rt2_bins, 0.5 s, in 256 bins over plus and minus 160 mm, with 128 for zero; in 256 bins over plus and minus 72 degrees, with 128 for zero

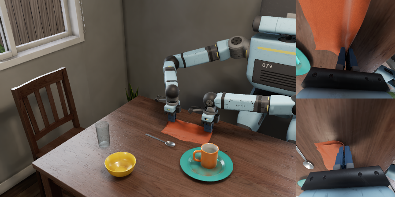R 595 -414 41, 0 0 -100, -99 -14 0, 2. L 574 -202 42, 1 0 -100, -99 -10 -1, 7. Camera 1816 351 939, -70 -53 -47, -59 81 -3

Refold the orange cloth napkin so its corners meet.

0 169 131 194 128 128 128 250 169 133 193 128 128 128 233
